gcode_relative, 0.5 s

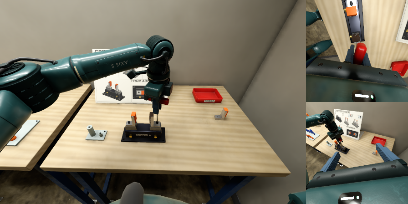R 263 -337 382, 82 36 -45, 45 -89 10, 110. L 451 -72 161, 1 0 -100, 86 -50 1, 17. Base. Head -8 39. Camera 114 -11 469, 77 -10 -63, -13 -99 0

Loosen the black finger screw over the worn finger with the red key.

T2 G91 G1 X0.4 Y-1.9 Z0.0 A0.2 B0.3 C-58.9 S0.4
